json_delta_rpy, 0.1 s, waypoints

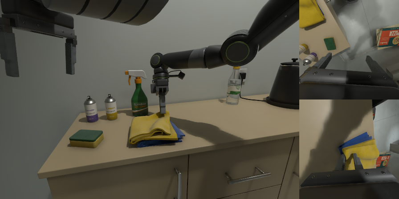R 579 -249 64, -23 32 -92, -51 76 40, 26. L 668 102 266, 10 12 -99, -21 97 9, 110. Camera 299 244 286, 55 -79 -29, -83 -56 -4

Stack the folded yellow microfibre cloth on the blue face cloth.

{"right": {"position": {"x": -17.3, "y": 39.9, "z": 32.2}, "rotation": {"roll": -8.5, "pitch": -6.0, "yaw": 0.4}}, "left": {"position": {"x": -0.5, "y": 0.0, "z": 0.3}, "rotation": {"roll": 0.0, "pitch": 0.2, "yaw": -0.2}}}
